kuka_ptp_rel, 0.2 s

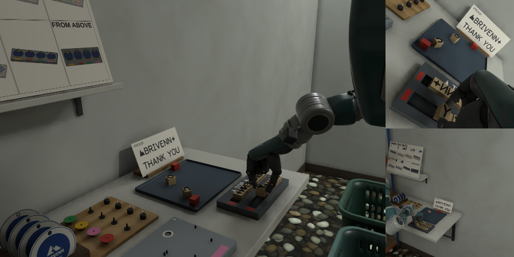R joints -49 45 13 132 18 -49 35, 297 -301 48, 1 0 -100, 100 -8 1, 10, tips 16 29 124, 15 64 125, 7 45 63, -10 43 56, -22 42 51. Torso joints 780. Base. Camera 87 390 412, 49 -83 -29, -87 -50 -3

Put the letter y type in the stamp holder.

PTP_REL {A1 0.32, A2 0.15, A3 -0.11, A4 -0.18, A5 0.15, A6 -0.08, A7 0.01}
GRIP(0.0)
